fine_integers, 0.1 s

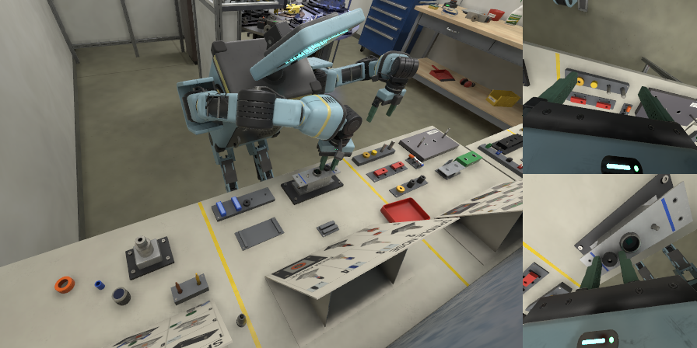R 408 109 94, -1 0 -100, -42 -91 0, 31. L 300 454 161, 0 -1 -100, -1 100 -1, 110. Base. Camera 844 -456 734, -57 37 -73, 46 88 8
40815,10945,9364,30661,-6737,-97,3145,29986,45364,16143,-208,31374,-170,11000,0,0,0

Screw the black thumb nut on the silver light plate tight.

40812,10972,9346,31400,1076,-93,3149,29957,45375,16147,-209,31373,-173,11000,-3,-16,-1
